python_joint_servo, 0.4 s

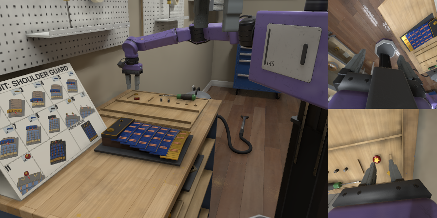R joints 74 81 92 60 68 92 -98, 435 -675 73, 0 1 -100, 75 -66 0, 37. L joints 165 8 22 85 19 -101 53, 484 157 434, 0 0 -100, 0 -100 0, 94. Torso joints 739. Base. Camera 762 610 462, -34 -87 -36, -93 36 1
right.servo_j([1.290, 1.414, 1.609, 1.042, 1.188, 1.600, -1.706])
right.gripper.move(0.037)
left.servo_j([2.888, 0.131, 0.386, 1.483, 0.335, -1.771, 0.920])
left.gripper.move(0.094)
torso.move(0.739)
base.move(0.000, 0.000, 0.000)

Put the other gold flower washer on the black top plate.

right.servo_j([1.211, 1.341, 1.599, 0.757, 1.301, 1.537, -1.899])
left.servo_j([2.887, 0.130, 0.386, 1.478, 0.338, -1.777, 0.922])
torso.move(0.738)
